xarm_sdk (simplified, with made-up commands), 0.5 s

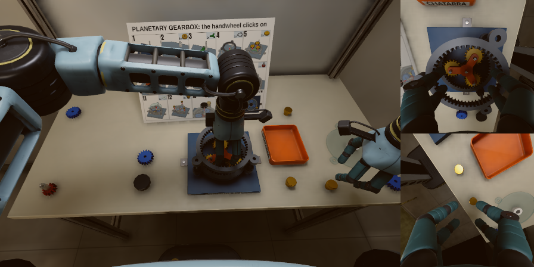R 292 -342 133, 0 1 -100, 87 -49 0, 30, tips 18 -23 131, 19 23 132, -19 22 131, -19 -22 131. L 385 -70 102, 0 0 -100, -100 -1 0, 78, tips 18 48 130, 19 -46 132, -19 -46 132, -19 47 131. Base. Head -1 56. Camera 125 -4 539, 56 -1 -83, -2 -100 0
right.set_servo_cartesian([292.0, -342.4, 133.1, -179.8, -0.5, 60.8])
right.set_gripper_position(228)
right.move_thumb(18.5, -23.0, 131.2)
right.move_index(18.6, 23.2, 131.5)
right.move_middle(-18.6, 22.2, 130.9)
right.move_ring(-18.6, -22.3, 130.9)
left.set_servo_cartesian([385.0, -70.2, 102.2, -179.9, -0.3, -89.2])
left.set_gripper_position(591)
left.move_thumb(18.2, 47.6, 129.6)
left.move_index(18.6, -46.3, 131.8)
left.move_middle(-18.6, -46.3, 131.6)
left.move_ring(-18.6, 47.2, 131.0)
base.move(0.0, 0.0, 0.0)
head.move(-1.3, 55.6)

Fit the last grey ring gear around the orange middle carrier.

right.set_servo_cartesian([291.9, -342.3, 133.2, -179.8, -0.5, 60.8])
right.set_gripper_position(226)
right.move_index(18.6, 22.8, 131.5)
right.move_middle(-18.6, 22.5, 131.0)
right.move_ring(-18.6, -22.6, 131.0)
left.set_servo_cartesian([387.4, -69.1, 92.5, -179.9, -0.3, -89.2])
left.set_gripper_position(784)
left.move_thumb(18.2, 56.0, 128.1)
left.move_index(18.6, -62.7, 128.3)
left.move_middle(-18.6, -62.7, 128.0)
left.move_ring(-18.6, 66.4, 126.5)
base.move(0.1, 0.1, 0.0)
